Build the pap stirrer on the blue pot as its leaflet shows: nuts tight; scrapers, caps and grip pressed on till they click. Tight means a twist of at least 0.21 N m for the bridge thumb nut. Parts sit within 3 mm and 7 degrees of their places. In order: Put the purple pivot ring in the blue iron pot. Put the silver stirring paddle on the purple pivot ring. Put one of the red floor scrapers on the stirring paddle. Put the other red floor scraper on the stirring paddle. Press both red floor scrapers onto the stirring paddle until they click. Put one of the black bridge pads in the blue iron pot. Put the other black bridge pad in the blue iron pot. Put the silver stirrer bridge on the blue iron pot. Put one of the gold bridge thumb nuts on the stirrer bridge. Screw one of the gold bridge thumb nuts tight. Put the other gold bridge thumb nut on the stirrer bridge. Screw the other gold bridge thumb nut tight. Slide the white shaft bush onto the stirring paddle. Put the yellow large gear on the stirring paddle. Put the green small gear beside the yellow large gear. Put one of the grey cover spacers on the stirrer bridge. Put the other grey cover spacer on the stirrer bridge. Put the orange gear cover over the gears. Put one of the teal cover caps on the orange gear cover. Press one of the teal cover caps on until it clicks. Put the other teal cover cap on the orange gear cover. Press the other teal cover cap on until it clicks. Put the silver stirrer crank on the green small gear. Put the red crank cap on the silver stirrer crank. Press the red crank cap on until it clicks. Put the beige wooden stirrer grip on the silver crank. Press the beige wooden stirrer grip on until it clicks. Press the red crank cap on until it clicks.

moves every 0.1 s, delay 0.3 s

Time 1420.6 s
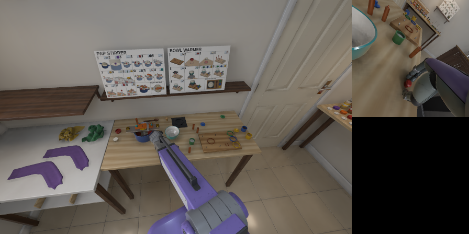C543 R496716381499600497600501493028t515526622i524568623m506569623r492532578l482532570e480657361

Rt500504500m500496500
Rt500505500i500497499m500496500
Ri500495499m500496500
Rt500501500i500501500m500495500
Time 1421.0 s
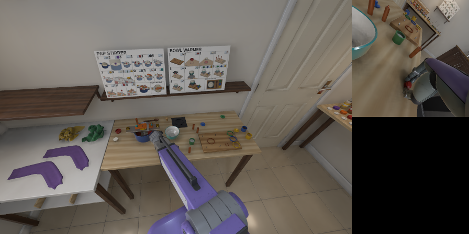C543 R496716381499600497600501493017t515530622i524559622m506564623r492532578l482532570e480657361

Ri500505501m500495500
R501498500t501507498i499502500m500498499r500499499
R501494500t501512497i499498500m499497498r500499496l501499497
R501487500l502499496
